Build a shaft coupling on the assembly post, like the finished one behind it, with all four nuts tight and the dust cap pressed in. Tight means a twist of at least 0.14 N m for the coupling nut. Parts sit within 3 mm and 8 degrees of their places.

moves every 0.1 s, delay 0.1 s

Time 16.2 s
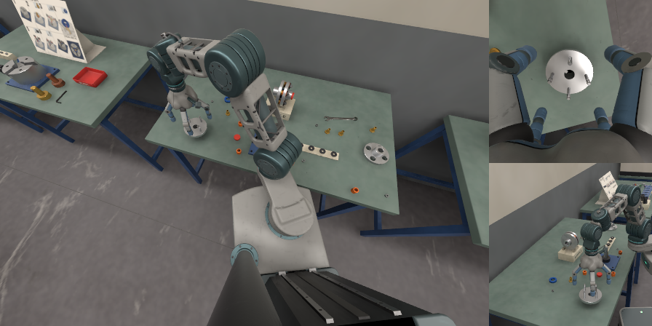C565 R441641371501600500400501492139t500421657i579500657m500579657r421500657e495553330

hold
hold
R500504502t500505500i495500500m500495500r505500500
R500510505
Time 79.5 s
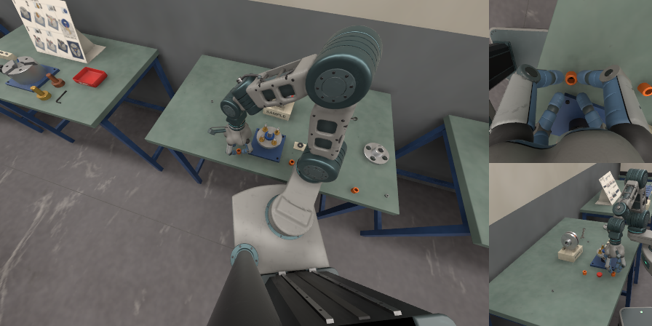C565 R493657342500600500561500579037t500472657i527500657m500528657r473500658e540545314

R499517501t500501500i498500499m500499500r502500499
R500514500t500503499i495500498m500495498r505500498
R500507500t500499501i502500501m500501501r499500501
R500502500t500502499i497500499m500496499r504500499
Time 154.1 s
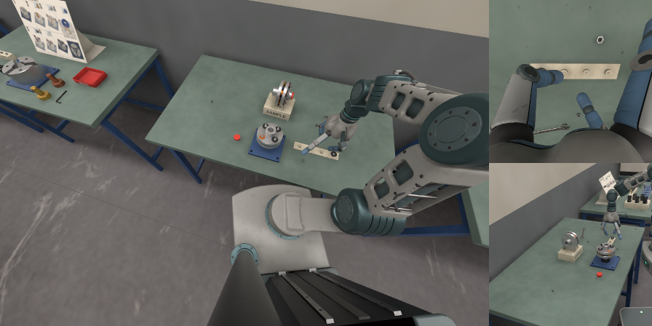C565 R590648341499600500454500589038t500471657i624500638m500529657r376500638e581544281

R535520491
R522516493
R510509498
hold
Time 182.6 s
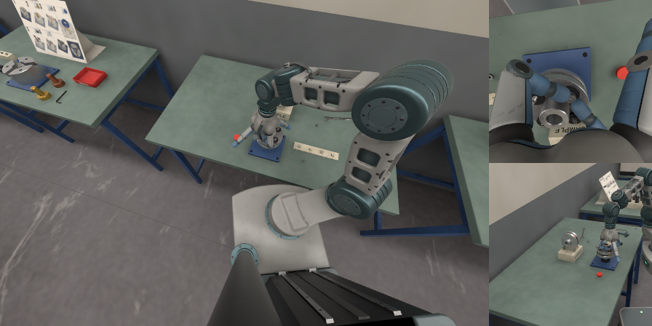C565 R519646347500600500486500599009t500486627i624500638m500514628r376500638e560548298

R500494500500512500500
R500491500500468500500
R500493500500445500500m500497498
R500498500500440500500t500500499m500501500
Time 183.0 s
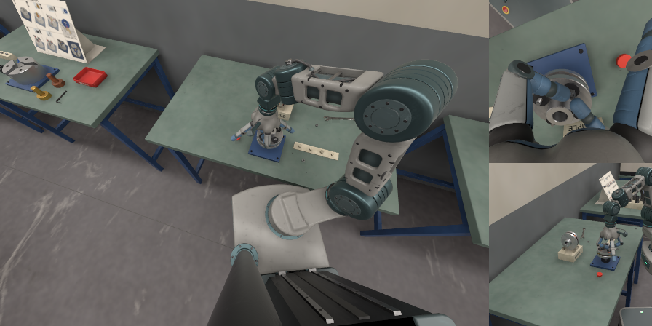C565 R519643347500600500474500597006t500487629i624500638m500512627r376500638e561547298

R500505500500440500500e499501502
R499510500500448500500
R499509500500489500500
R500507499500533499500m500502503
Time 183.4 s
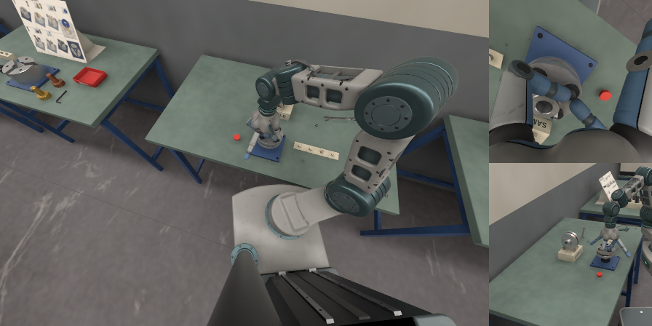C565 R519645347499600500417499556005t500487627i624500638m500511623r376500638e561547299

R501506499500556499500m500502505
R500505500499561500500m500503506
R500503500499562500500m500504507e498505497
R500501500500553500500m500504508
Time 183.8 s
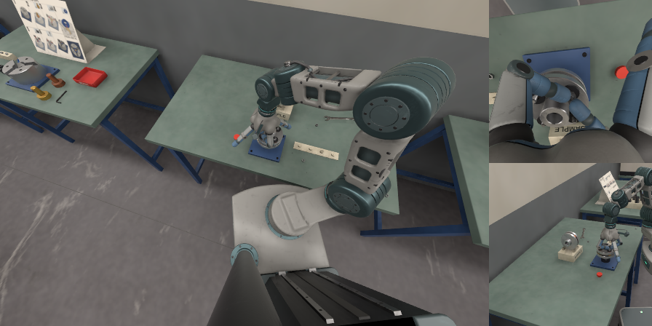C565 R519645347500600500486500599005t500487627i624500638m500511623r376500638e561547298

R500497499500512500500m500505509
R500493500500468500500t500500501m500505509
R500495501500446500500m500505507
R500499500500441500500m500503503
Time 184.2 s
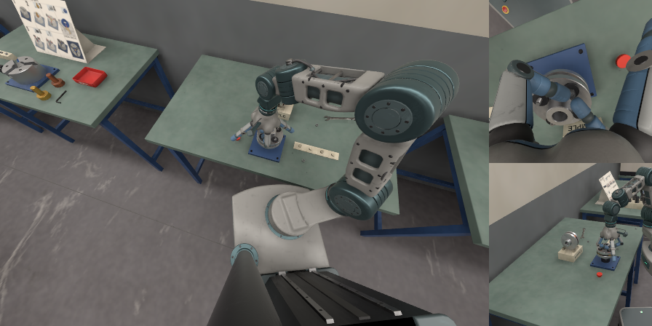C565 R519643347500600501474499597008t500487628i624500638m500514631r376500638e561547297

R500505500500440500500t500500499m500499497
R500509500500448500500m500497495
R500508500500489499500e495503502
R500506500500533499500e495505499
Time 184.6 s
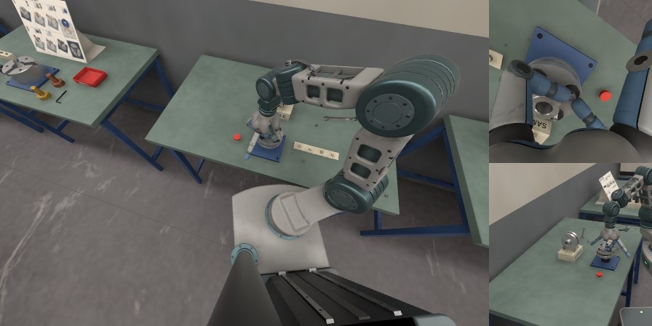C565 R519645347499600500415499552008t500487627i624500638m500514629r376500638e562546299

R500504499500556500500t500500501
R500503500500561500500t500500502m500498499
R500501500500561500500
R500499499500553500500
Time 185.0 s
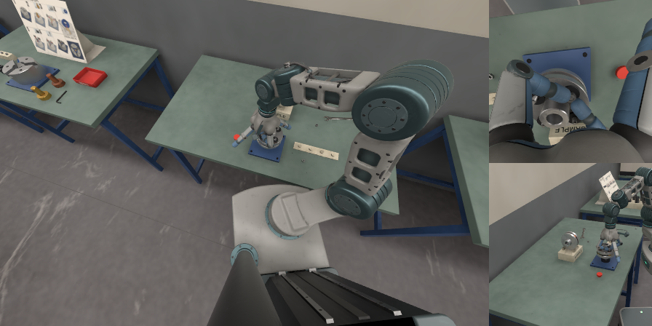C565 R519646347500600500475500597008t500487626i624500638m500514627r376500638e561547298

R500495500500513500500t500500502
R500492500500468500500m500497499e502499497
R500494500500445500500e502498499
R500498500500440500500t500500499m500500501e501499501
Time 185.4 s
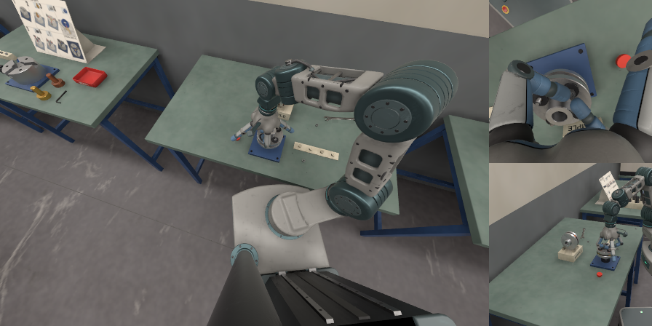C565 R519643347500600500474500597006t500487628i624500638m500512627r376500638e561547297

R500505501500440500500m500501500
R500509500500448500500
R500508500500489500500m500501500
R500507499499534499500
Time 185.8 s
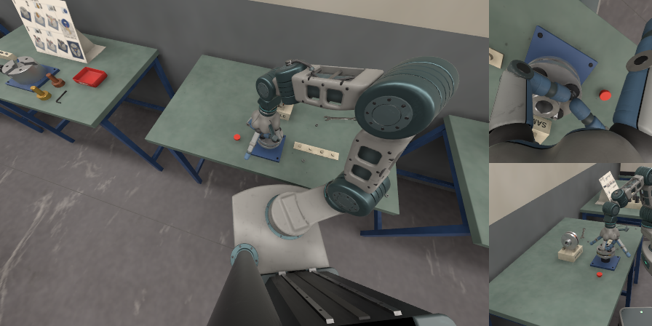C565 R519645347499600500417499556005t500487627i624500638m500511624r376500638e561546299

R500506499500557499500m500503505
R500505499500561499500m500504506e497504497
R500503500500561500500t500500502m500504508e497505496
R500501500500553500500m500505508
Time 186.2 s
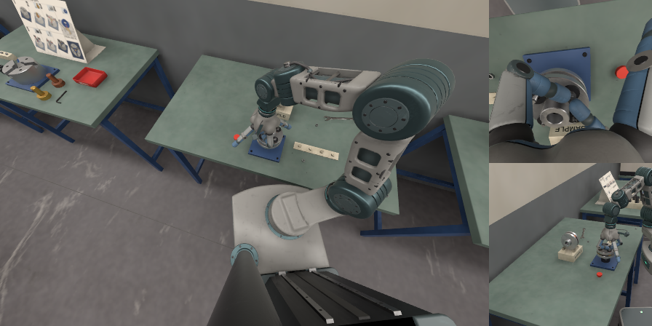C565 R519645347500600500475500597004t500487626i624500638m500511623r376500638e561547298

R500497500500512500500m500505509
R500494500499468500500m500506508
R500495500499446500500m500506507
R500498501500441500500
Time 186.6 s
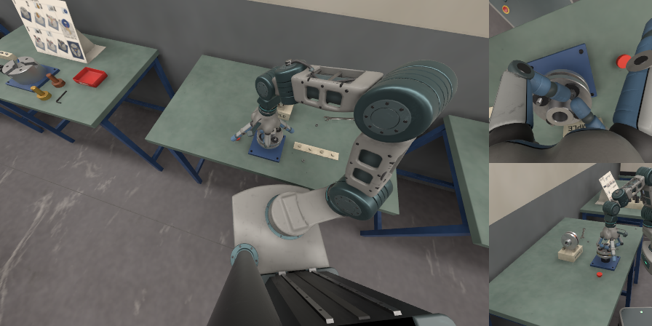C565 R519643347500600500474500597008t500487628i624500638m500514630r376500638e561547298

R500504500500440500500t500500499m500499498
R500509500500448500500m500497496e497502503
R500509500500489500500
R500506499500533500500m500497497
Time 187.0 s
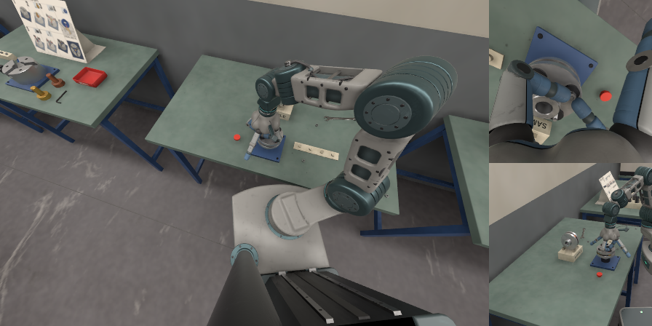C565 R519645347500600500415500552009t500487627i624500638m500515629r376500638e561546299

R500505500500556500500
R500504500500561499500t500499502m500497498
R500502500500562500500m500497498
R500500500500553500500t500500503e499504496
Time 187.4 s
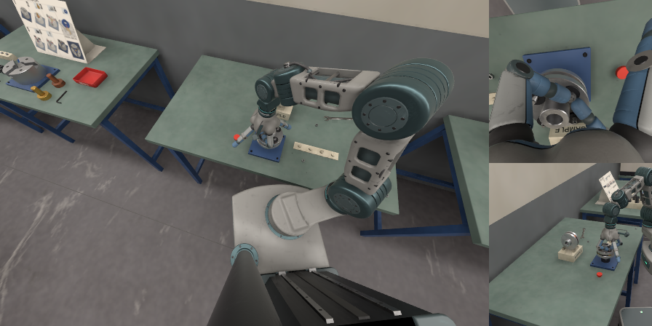C565 R519646347500600500475500597008t500487626i624500638m500515628r376500638e561547299

R500495500500512500500t500500503m500497498
R500492500500468500500m500497498
R499494500499445500500
R500498500500441500500t500500499m500499500
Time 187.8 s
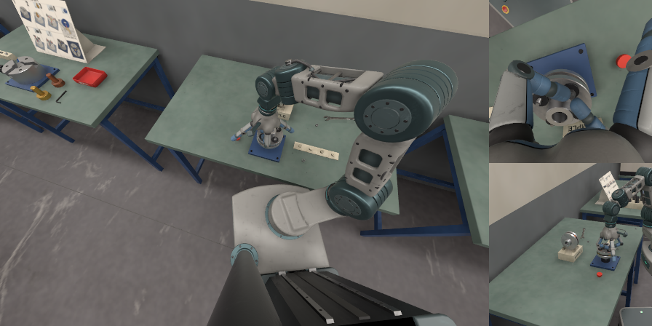C565 R519643347500600500474500597006t500487629i624500638m500512627r376500638e561547297

R500504500500440500500m500501501
R500509500500448500500
R500509500500489500500e496503501
R500507499500533499500m500502503e496505498
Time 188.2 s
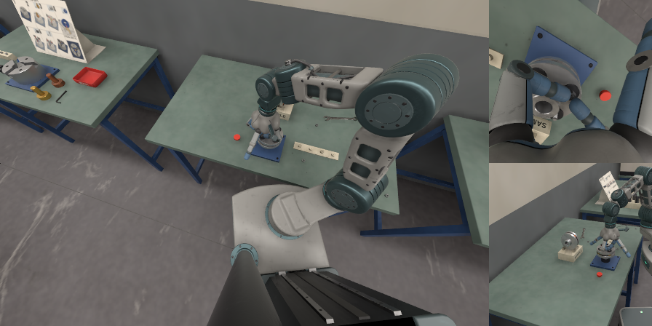C565 R519645347500600500417500556004t500487627i624500638m500510624r376500638e561546299

R500506499500556499500m500503505e496505499
R500505500499561500500m500504506e498504499
R501503500500562500500m500505508
R501502500500558500500m500506508
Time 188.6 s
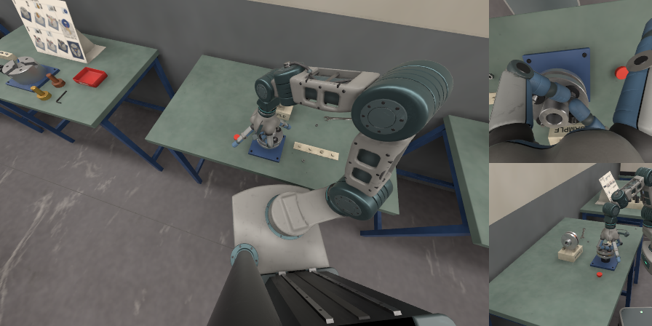C565 R519645347500600500475500597004t500487627i624500638m500510623r376500638e561548298

R500502500500537500500m500506509
Rm500507509
R500503500500503500500m500507510
Rm500508510
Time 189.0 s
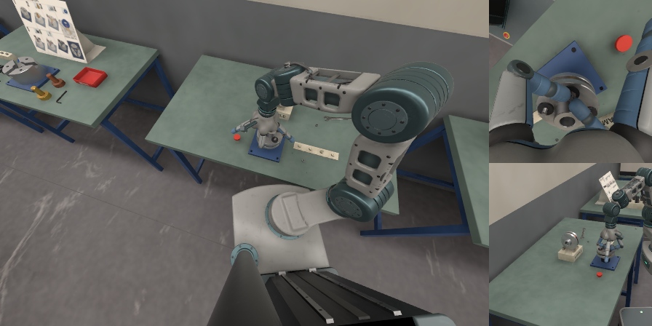C565 R519645347500600501518499598005t500487628i624500638m500511624r376500638e561548298

hold
R501502500499497500500m500509511
R501498501499476500500
R501494501499454500500m500510511
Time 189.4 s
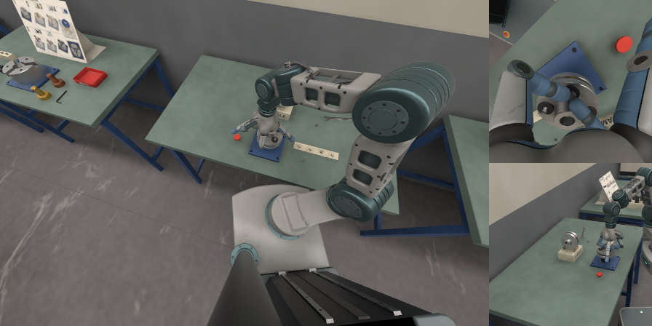C565 R519645347500600500512500599005t500487628i624500638m500511626r376500638e561548298

R500496501500443500500
R500499500500441500500m500501500e500500501
R499504500500440500500m500495494
R500509499500448500500m500494493
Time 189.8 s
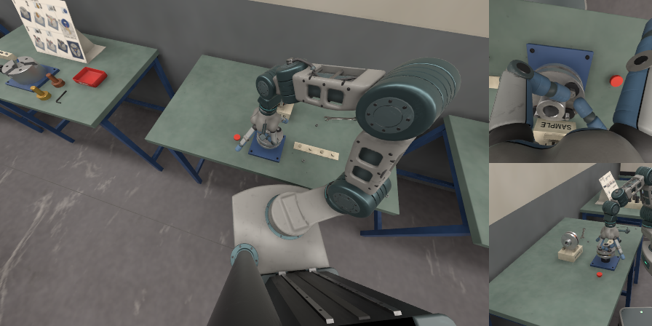C565 R519643347500600500435500576013t500487628i624500638m500519634r376500638e562546298

R500509501500489500500m500495495
R500506500500533499500m500497497
R500504500500556499500
R500503500500561500500m500497498e498504496
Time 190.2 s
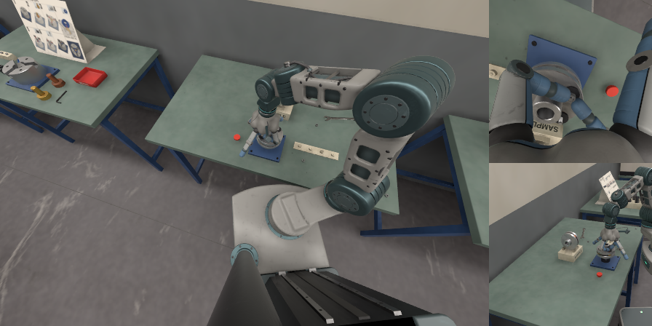C565 R519646347500600500445500583009t500486627i624500638m500515628r376500638e561547300

R501500500500562500500t500501500
R501498499500554500500
R500494500500512500500
R500490500500467500500m500497498
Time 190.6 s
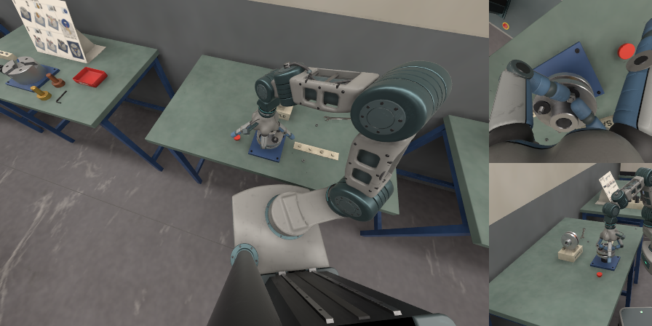C565 R519646347500600500508500600009t500486628i624500638m500514628r376500638e561548298

R500492500500445500500
R500498501500441500500m500499500e501499500
R500505501500440500500m500501501
R500509499500448500500
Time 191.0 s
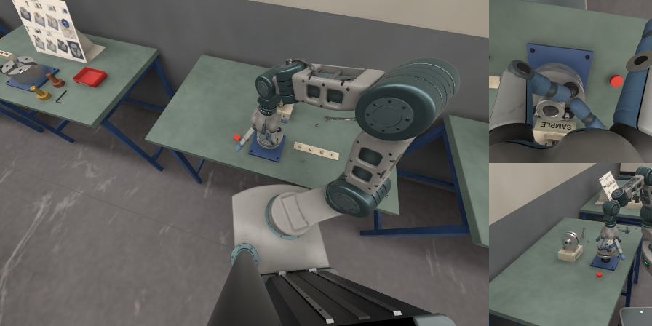C565 R519643347500600500435500576005t500487628i624500638m500512627r376500638e562546298

R499509500500489500500
R500507499500533500500
R500506499500556500500m500503505
R500505500500561499500m500504506e497504498
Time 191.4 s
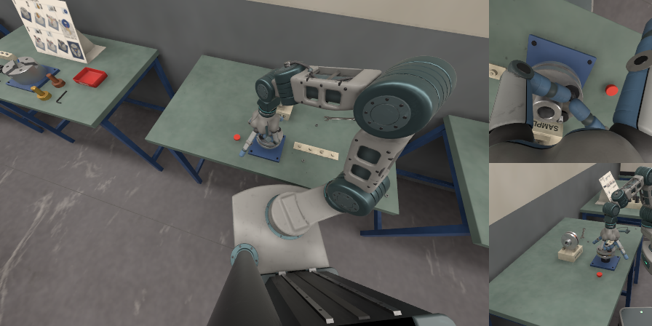C565 R519646347499600500436499577004t500487627i624500638m500510623r376500638e561547299

R500503500499562499500t500499501m500505507e497506497
R501501500499554500500m500506508
R501497500500512500500m500506509
R500493500500468500500t500500501m500506509
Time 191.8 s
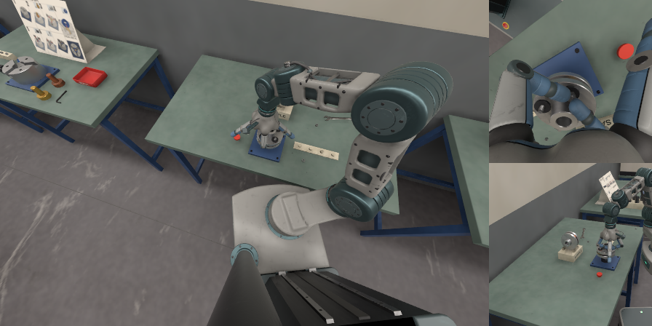C565 R519644347500600500502500600006t500487628i624500638m500512625r376500638e561547298

R500494500500445500500m500506508
R500499501500440500500t500501500m500501502
R500505500500440500500t500500499m500498497
R500509500499448500500m500497495
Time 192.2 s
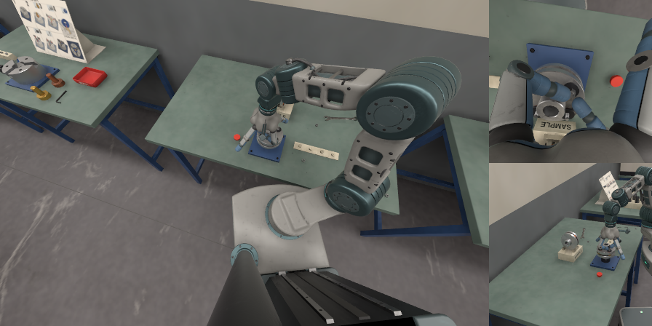C565 R519643347500600500435500576010t500487628i624500638m500516632r376500638e562546298

R500508500500489500500e496503501
R500506500500533500500m500498498e496505498
R500504499500556499500m500499499
R500503500500561499500
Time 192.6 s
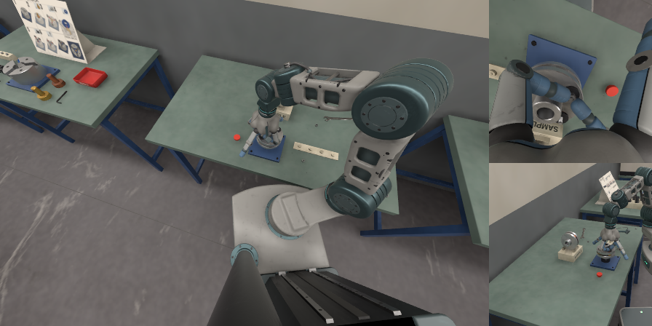C565 R519646348500600500436500577008t500487627i624500638m500514627r376500638e561547299

R500501500500562500500t500501501m500498500
R500498499500554501500
R500494500500513500500
R500491500500468500500
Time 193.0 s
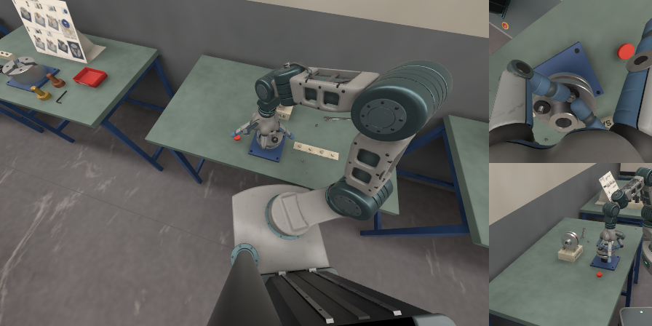C565 R519646347500600500507500600008t500486628i624500638m500514628r376500638e560548298

R500493500500445500500m500498499e502499498
R500498500500440500500m500500499
R500504500500440500500m500501500
R500509500500448500500
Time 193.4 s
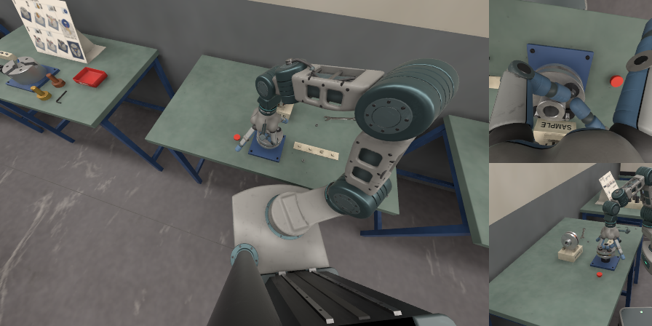C565 R519643347500600500435500576006t500487628i624500638m500512627r376500638e561547298

R500509500500489500500
R500507499500533499500
R500506499500556499500t500499500m500502504e496505498
R500505500500561500500t500499501m500503506
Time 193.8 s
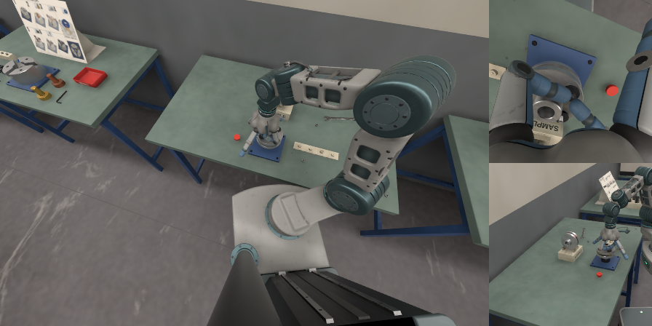C565 R519646347500600500445500583004t500488626i624500638m500511623r376500638e561547299

R500503500500562500500m500504507
R500501500499553500500m500504508
R500497500499512500500t500499502m500505509
R500493500500468500500
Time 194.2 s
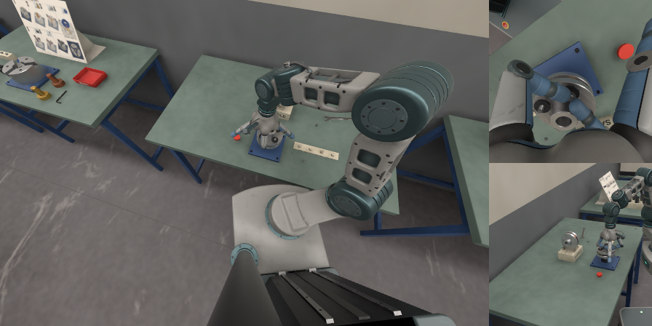C565 R519645347500600500507500600005t500487627i624500638m500511625r376500638e561547298

R500495501500446500500t500500501m500505507
R500499500500441500500t500501499m500502502e500499500
R500504500500440500500m500499497
R500509499500448500500m500498496
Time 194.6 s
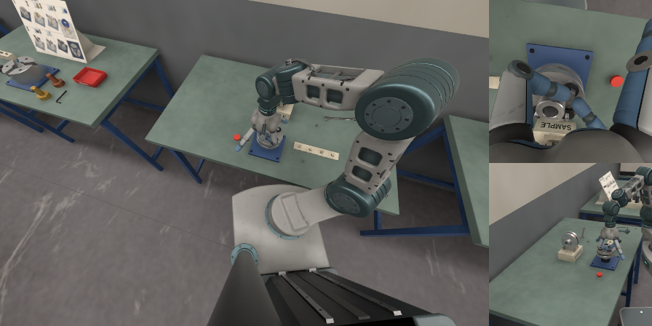C565 R519644347500600500436500576009t500487628i624500638m500515632r376500638e562547298

R500509501500489500500
R500506500500533500500m500499498
R500504500500556500500m500499499
R500504500500561499500t500499502e497505497
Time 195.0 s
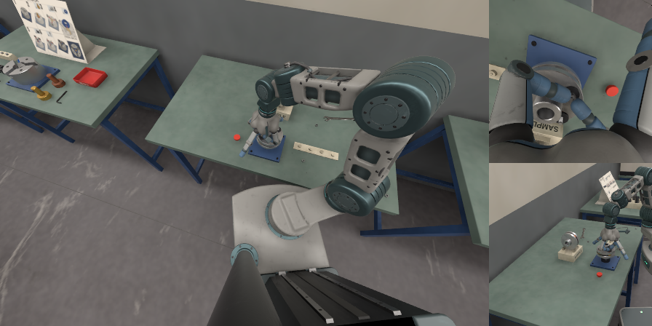C565 R519646347500600500436499577007t500487626i624500638m500514627r376500638e561547299

R500502500500562500500e498506496
R500500500500554500500m500498501
R500495500499512500500
R500491500500468500500
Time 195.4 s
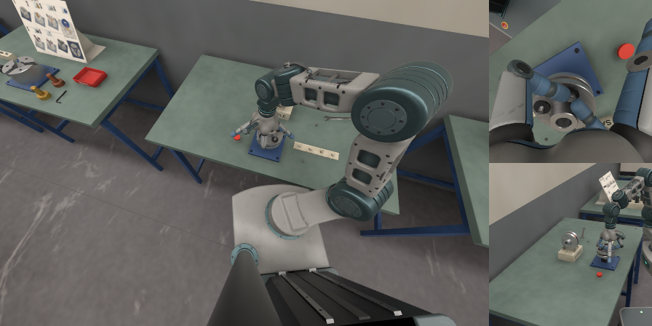C565 R519645347500600500507500600008t500487628i624500638m500513627r376500638e560548298

R500493500500445500500
R501498500500440500500m500501500
R500505500500440500500t500501499m500501500
R500510500500448500500e496502503
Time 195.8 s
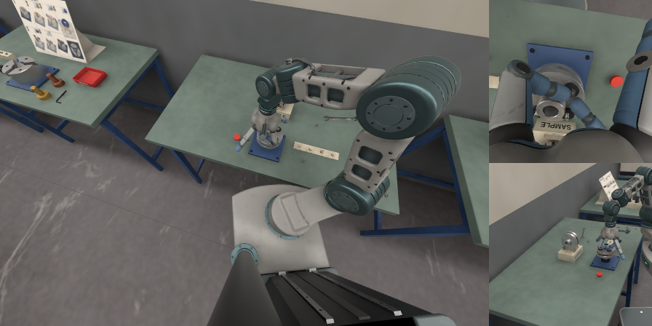C565 R519643347500600500435500576007t500486628i624500638m500512628r376500638e562546298

R500509500500489500500
R500507499500533499500
R500506499500556499500m500503505
R500505499499561500500
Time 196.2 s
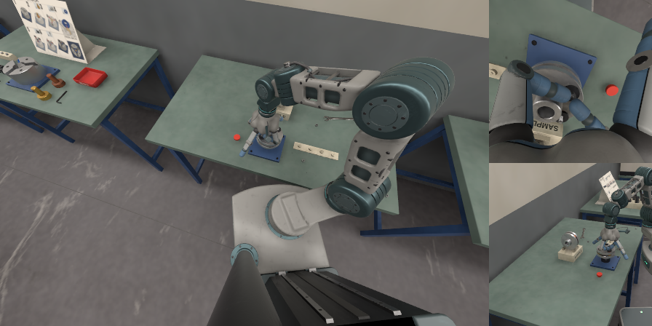C565 R519646347500600500436500577004t500487626i624500638m500511623r376500638e561547299

R500504499499562500500t500500501m500504507
R500502500499558500500t500499502m500504508e498505497
R500502500500537500500m500505509
Rm500506509
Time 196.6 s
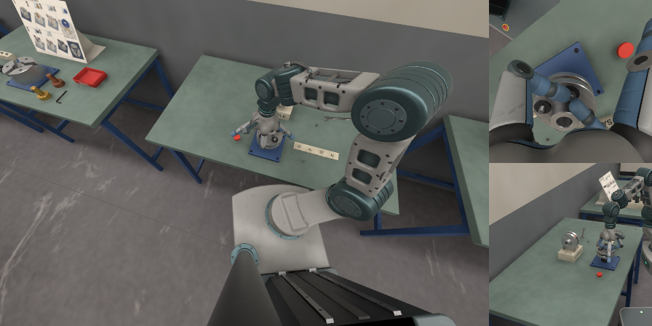C565 R519645347500600500516500599005t500487628i624500638m500511625r376500638e561548298

hold
Rm500507509
R500503500500497500500
R500499500499477499500t500501500m500508510
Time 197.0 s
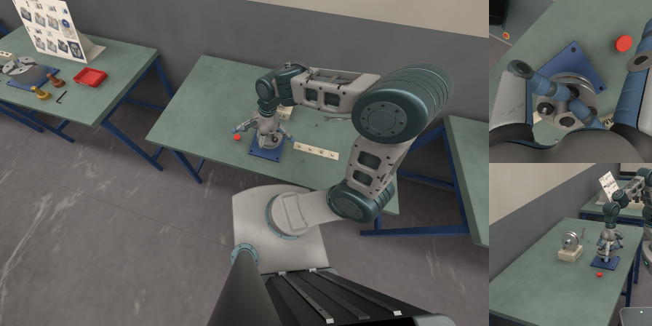C565 R519645347500600501517500599005t500486628i624500638m500511625r376500638e561548297

R500494500499454499500
R500495501500443500500m500508509
R500499500500441500500m500502501
R500505499500440500500t500500499m500497495
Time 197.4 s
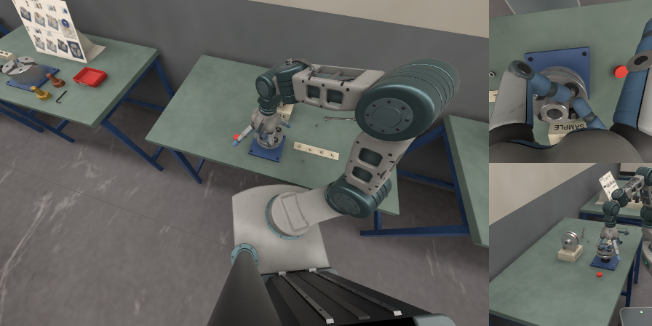C565 R519643347500600500444500583012t500487628i624500638m500518634r376500638e562546298

R499509500500448500500m500495493
R500509500500489500500e496504501
R500506500500533499500
R500504500500556499500m500498498
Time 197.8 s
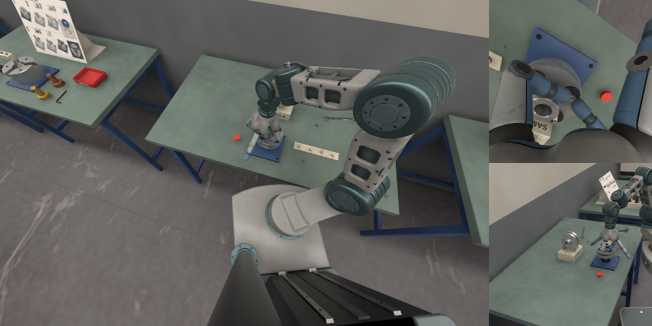C565 R519646347500600500422500562008t500488626i624500638m500515628r376500638e561547299

R500503501500561500500t500499502
R500501500500562500500m500497499
R500498500500554500500t500500501m500498499
R500494500500513500500t500502498i497500502m500496497r503500502e501501495
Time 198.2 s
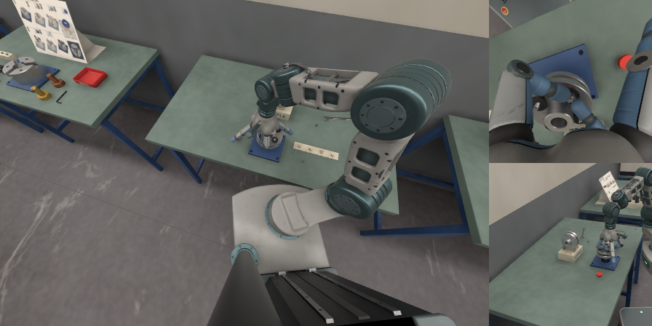C565 R519646347500600500504500600008t500487627i624500638m500514628r376500638e560548299

R500491500500468500500i495500505r505500505e503499495
R500493500500445500500t500502499i493500506r507500506
R500498500500440500500t500499502i503500498m500501502r497500498
R500505500500440500500
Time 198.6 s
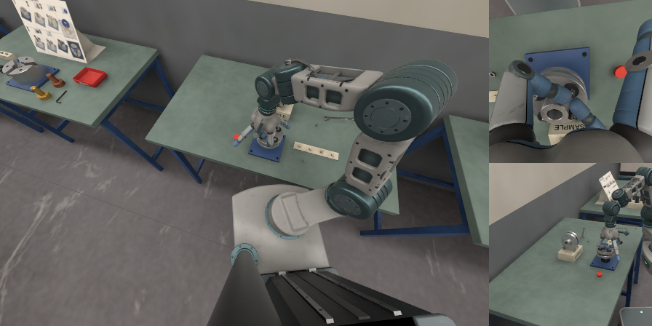C565 R519644347500600500444500583003t500488626i619500643m500511625r381500643e562547298

R500509500500448500500
R500509500500489500500
R500507500500533500500m500502503
R501506499500556499500m500503504e496505498
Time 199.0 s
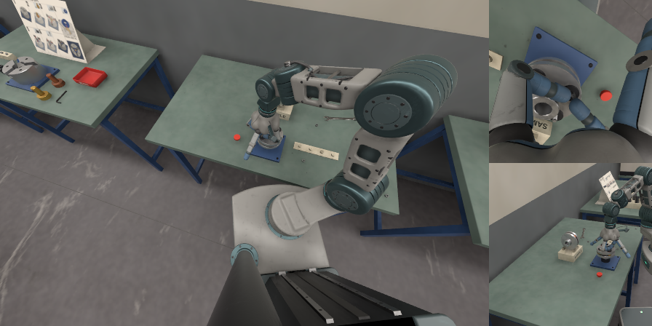C565 R519646347499600501428499570004t500487627i624500638m500510624r376500638e561546299

R501506500499561499500m500504505e496506497
R500504500499562500500m500505507
R500501500500554500500t500499502
R500497500500512500500m500506508
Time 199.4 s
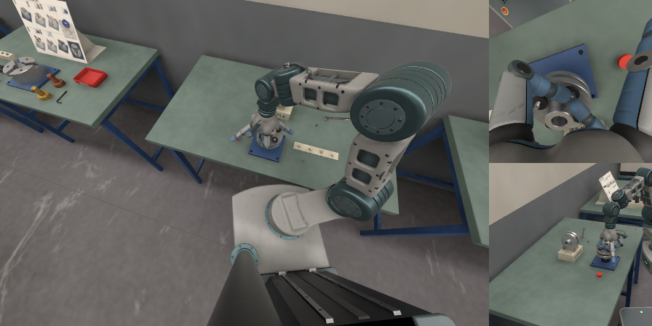C565 R519646347500600500496500600004t500487626i624500638m500511623r376500638e560548298

R500493500500468500500m500506509
R500494501500445500500
R500499500500441500500m500501502
R500505500499440500500t500500499m500498497e499501503
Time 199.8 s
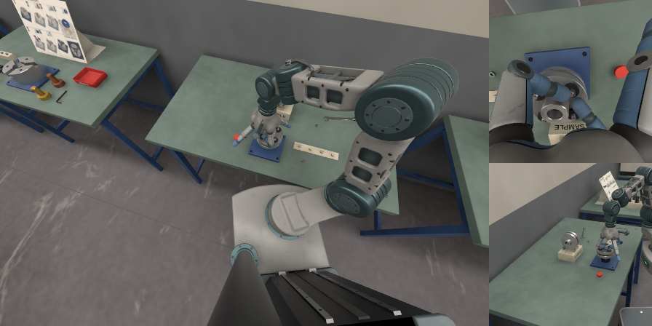C565 R519644347500600500453500588010t500487628i624500638m500516632r376500638e561547298

R500509500500448500500m500497496
R500508500500489500500
R500506499500533499500m500498498
R500504500500556499500t500500501
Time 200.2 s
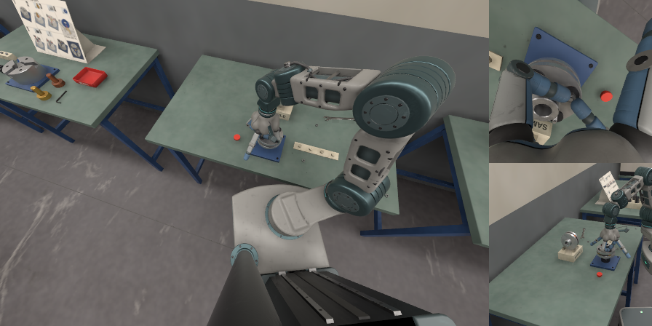C565 R519646347500600500428500570008t500487626i624500638m500514628r376500638e561547299

R500503500500561500500m500498499
R500501499500562500500e499504495
R500499499500553500500
R500495499500512500500
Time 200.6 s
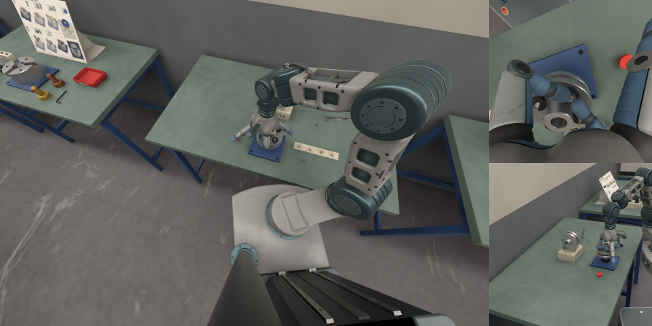C565 R519646347500600500496500600008t500487627i624500638m500514628r376500638e560547299

R500492500500468500500t500501501
R500493500500445500500m500498499
R500498500500441500500m500500499
R500505501500440500500t500500499m500501500
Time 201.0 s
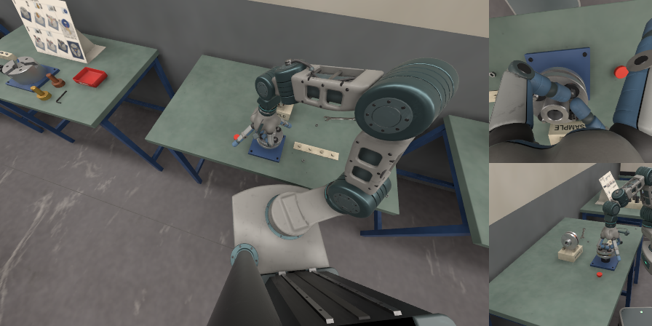C565 R519644347500600500453500588006t500487628i624500638m500512627r376500638e561547298

R500509501500448500500e497502503
R500508500500489500500
R500507499500533500500m500501503
R500506499500556499500m500502505
